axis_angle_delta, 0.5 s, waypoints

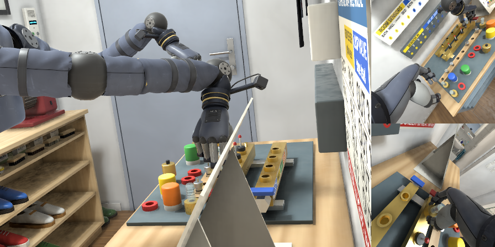R 616 -40 81, 1 0 -100, -14 -99 0, 24, tips 14 27 124, 24 66 125, 6 67 125, -10 43 56, -22 42 51. L 502 403 213, 0 0 -100, -86 51 0, 31, tips 15 -23 124, 24 -70 125, 7 -70 125, -10 -40 66, -21 -39 60. Base. Camera 688 -990 399, -15 97 -21, 98 12 -14

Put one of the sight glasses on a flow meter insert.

right position: 0.0 -0.1 0.1; rotation: -0.03 0.01 1.00 11.2; gripper: 1.1; thumb: 0.0 0.2 0.0; index: 0.0 0.0 0.0; middle: 0.0 -0.1 0.0; ring: 0.0 0.0 0.0; little: 0.1 0.0 0.1
left position: 0.0 -0.1 0.0; gripper: 3.1; thumb: 0.0 0.0 0.0; ring: 0.0 0.0 0.0; little: 0.0 0.0 0.0
base: 0.0 0.0 0.0
